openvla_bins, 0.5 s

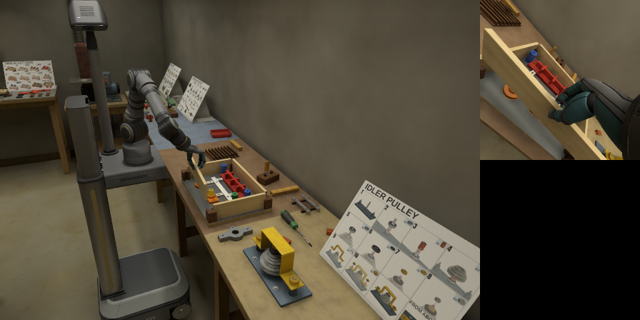R -183 28 1342, -2 91 42, 91 -16 39, 7, tips 14 29 105, 18 49 106, 3 47 105. Base. Camera 765, 2 -91 -42

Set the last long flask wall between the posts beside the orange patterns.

128 131 129 128 128 128 0 128 128 128 128 128 128 128 128 128 128 128 128
